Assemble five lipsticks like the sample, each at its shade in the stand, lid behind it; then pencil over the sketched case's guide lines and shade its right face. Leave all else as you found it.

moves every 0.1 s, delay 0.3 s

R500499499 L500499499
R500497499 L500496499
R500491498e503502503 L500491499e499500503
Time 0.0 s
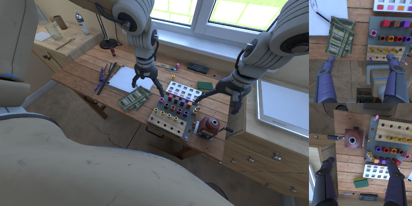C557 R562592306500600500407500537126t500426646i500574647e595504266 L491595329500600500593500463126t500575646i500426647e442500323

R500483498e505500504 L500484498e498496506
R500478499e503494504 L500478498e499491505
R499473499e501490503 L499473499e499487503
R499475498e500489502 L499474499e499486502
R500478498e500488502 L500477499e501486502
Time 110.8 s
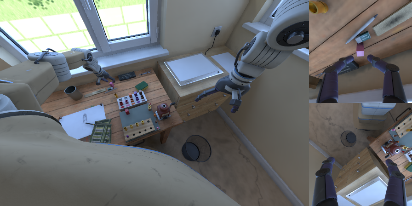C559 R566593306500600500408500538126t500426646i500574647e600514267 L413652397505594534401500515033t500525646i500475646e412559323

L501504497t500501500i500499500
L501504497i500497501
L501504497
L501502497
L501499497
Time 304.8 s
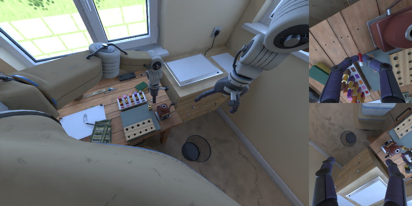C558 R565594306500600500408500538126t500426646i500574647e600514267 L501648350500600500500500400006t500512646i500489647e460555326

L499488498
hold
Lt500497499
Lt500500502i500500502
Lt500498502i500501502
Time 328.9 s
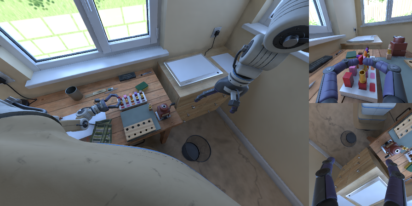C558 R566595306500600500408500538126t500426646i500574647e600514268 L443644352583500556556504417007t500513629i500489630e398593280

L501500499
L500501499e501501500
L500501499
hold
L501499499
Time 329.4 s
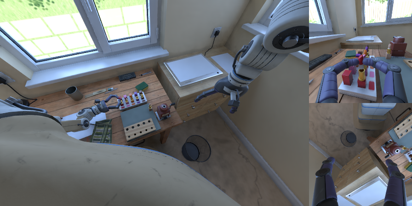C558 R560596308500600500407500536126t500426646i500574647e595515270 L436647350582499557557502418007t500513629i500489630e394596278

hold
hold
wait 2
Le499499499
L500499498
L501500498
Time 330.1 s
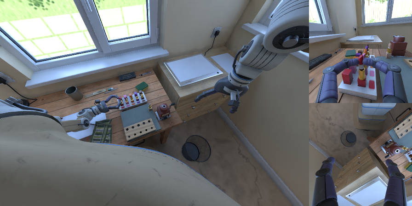C558 R560596308500600500407500536126t500426646i500574647e595515270 L436647350582499557557502418007t500513629i500489630e394596278

L501501499t500497499i500504499e502501501
L501500500
L501500499
L501500499
L501500499
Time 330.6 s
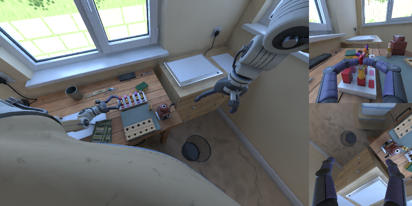C558 R560596308500600500407500536126t500426646i500574647e595515270 L436648350582499557557502418007t500513629i500489630e394596277

L500500499
L500500498
L500501498
L501501499
L501500499
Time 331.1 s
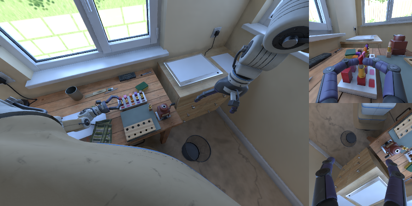C558 R560596308500600500407500536126t500426646i500574647e595515270 L436649350582499557557502418007t500512630i500489630e396597278

L500500499
L500500499
L501500499
L501500499
hold
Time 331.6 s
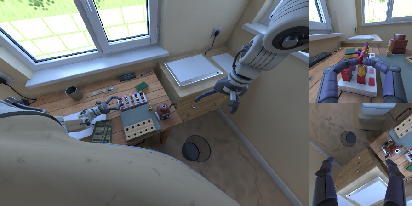C558 R560596308500600500407500536126t500426646i500574647e595515270 L436650350582499557557502418007t500512630i500489630e397598278

L501498499
hold
hold
hold
hold
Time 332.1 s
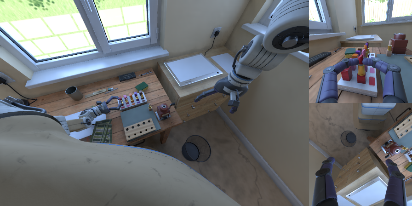C558 R561598307500600500407500537126t500426646i500574647e596517269 L438652350582499557557502418007t500512630i500489630e400600278

hold
hold
Lt500499499i500502499
L500498499t500501500i500499500
Lt500503500i500497500
Lt500505500i500495500
Lt500510500i500489500
Lt500507500i500491500
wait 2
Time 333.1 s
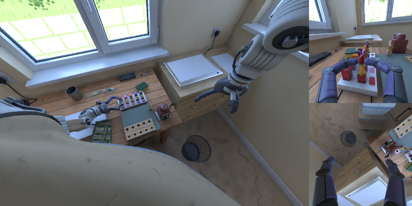C558 R560596308500600500407500536126t500426646i500574647e595515270 L436651351582499557557502418014t500517630i500486630e398598279

hold
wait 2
L493496494
L486493489
L485491488499501502500
L487489490497502505500
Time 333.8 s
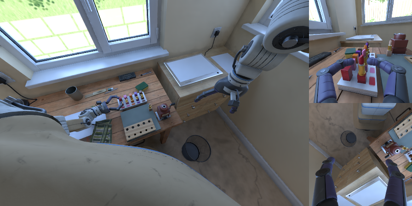C558 R560596308500600500407500536126t500426646i500574647e595515270 L436651351582499557557502418028t500523630i500478631e398598279

L490486492495504509500
L493485494493505511500
L495484495493505512500
L496484496493505513500
L497485496493505513500
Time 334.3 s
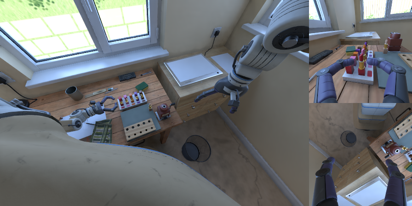C558 R561598307500600500407500537126t500426646i500574647e597517269 L431648346584508554554502416028t500523630i500478630e386591275

L497485496492506512500
L497484497492506512500
L498485498493505512500
L499489498496504508500
hold
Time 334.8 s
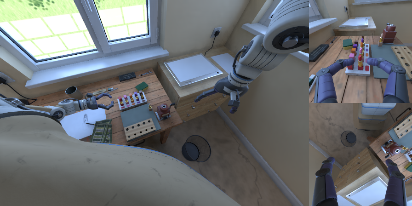C558 R560596308500600500407500536126t500426646i500574647e595515270 L427640344583535544547501412028t500523630i500478631e369564283

hold
L500498499500500500500
hold
B500500501
B500500509
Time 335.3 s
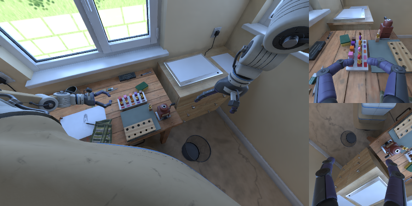C558 R560596307500600500407500536126t500426646i500574647e595515270 L426637343580547537542500409028t500523630i500478631e367553286

B500500523
B500500538
B500500552
B500500561
B500500568
B500500569
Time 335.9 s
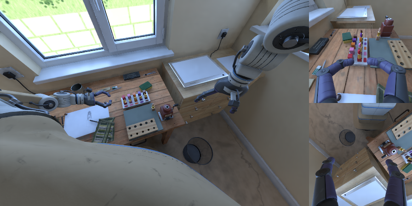C557 R563595308500600500407500537126t500426646i500574647e597514270 L429636345580547537542500409028t500523630i500478631e369552288

B500500565
B500500559
B500500547
B500500533
B500500516
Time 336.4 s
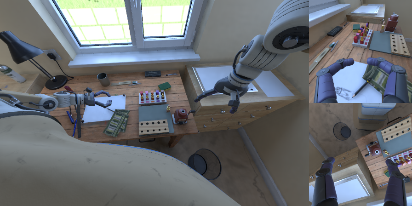C558 R564594308500600500407500538126t500426646i500574647e597513272 L431635346581547536541500409028t500523630i500478631e369551287

hold
hold
hold
hold
L501502501501505506500 B500500500
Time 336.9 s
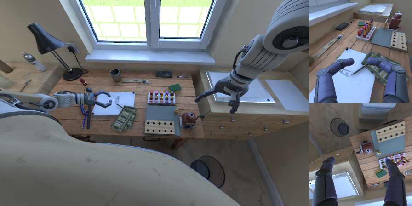C557 R564593308500600500407500537126t500426646i500574647e599513270 L431634346581547536541500409028t500523630i500478631e371550289

L502505502501509511500t500499500i500501500
L502505503501511514500
L501505503501512515500t500499500
L502505503501512514500
L502505503501511514500i500501500
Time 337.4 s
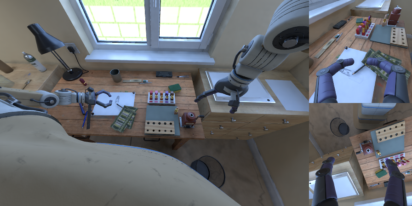C557 R564593308500600500407500537126t500426646i500574647e599513270 L431636346579552532535504406028t500522630i500478631e371549291

L502505502501511514500t500498499i500504498
L501505502501512514500t500501500i500501500
L502506503501512514500t500499500i500503499
L503506503501512515500t500501501i500499501
L503506502501512515500t500499501
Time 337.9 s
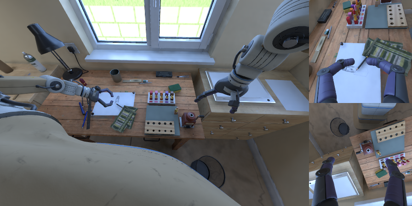C557 R564593308500600500407500537126t500426646i500574647e599512270 L432640348570569519514512402026t500521630i500479630e373550295

L503505501501511514500i500500501
L503506501502511514500i500500501
L502506502502511515500
L502507501501511515500
L503507501501512514500i500501499
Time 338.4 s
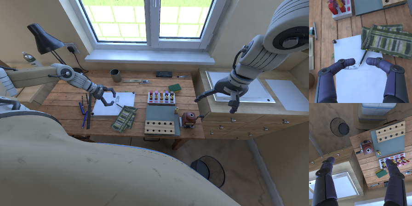C557 R564593308500600500407500537126t500426646i500574647e599512270 L432645350551586506487515402023t500521630i500481630e379554301

L502507501501512514500t500499500i500501500
L502506500501511514500i500501499
L503506499501511514500
L503507499502511514500
L503508499502510514500t500499500
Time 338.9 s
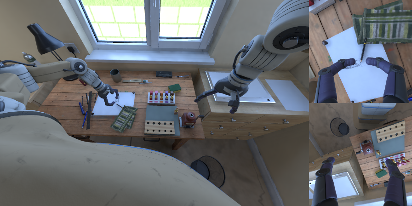C557 R564593308500600500407500537126t500426646i500574647e599512270 L432650351527596500462511408022t500520630i500481631e387558309

L502509499501509513500i500500501
L501513499501506508500
L501516498
L501512498
hold
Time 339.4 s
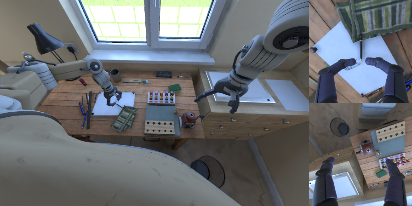C557 R564593308500600500407500537126t500426646i500574647e598512270 L432655351503600499443501418020t500519630i500482630e398562316

hold
hold
L500499498
L500502498501500500500
L500503498502500499500
L501504499502500499500
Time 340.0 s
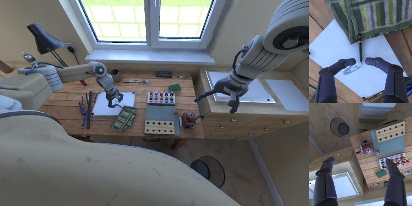C557 R564593308500600500407500537126t500426646i500574647e598512270 L432660351501600500441500419020t500519630i500482631e400565316

L501504499502500499500
L501504499502499499500
L500503498502499498500
L500504498502500498500
L500503499502500499500
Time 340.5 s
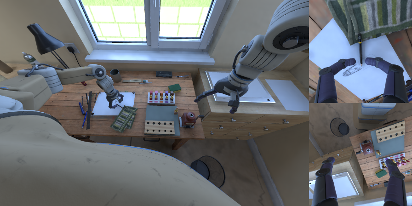C557 R564593308500600500407500537126t500426646i500574647e598512270 L433663351502600502442503419020t500519630i500482631e400566315

L500502499
L501502499
L501502498
L501501498
L500501498
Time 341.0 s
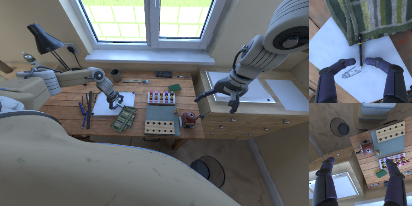C557 R564593308500600500407500537126t500426646i500574647e599512270 L432665352504600505442506418020t500519630i500482631e398567314

L500502499
L500502499
L501502499
L501498499
L501497499
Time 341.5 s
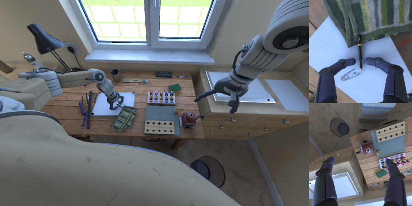C557 R564593308500600500407500537126t500426646i500574647e598512270 L433667351504600505442506419020t500519630i500482631e399568314

hold
hold
hold
hold
hold
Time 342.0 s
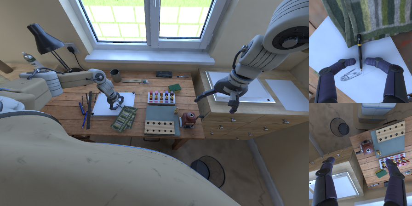C557 R564593308500600500407500537126t500426646i500574647e598512270 L433667351504600505442506419020t500518630i500482631e399568314

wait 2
L501499499
Lt500496500i500505500
hold
Lt500496500i500505500
L500499499t500497500i500506499
Lt500497500i500505499
Lt500497500i500505500
Lt500497500i500505500
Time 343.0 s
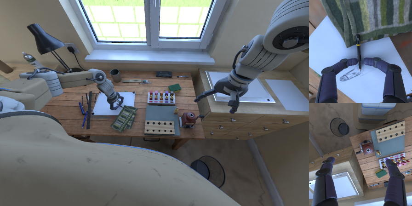C557 R564593308500600500407500537126t500426646i500574647e598512270 L433667351504600505442506419011t500514630i500487631e399568314

Lt500501500i500501500
Lt500498499i500504498
Lt500497498i500506496
L501499498
hold
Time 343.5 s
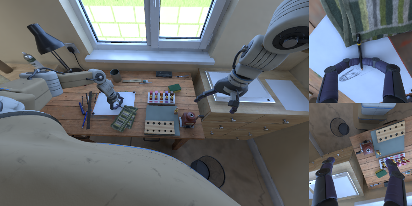C557 R564593308500600500407500537126t500426646i500574647e598512270 L433667352504600505442506419005t500512630i500491631e399568314

Li500505498
hold
hold
L500496499
L500493499
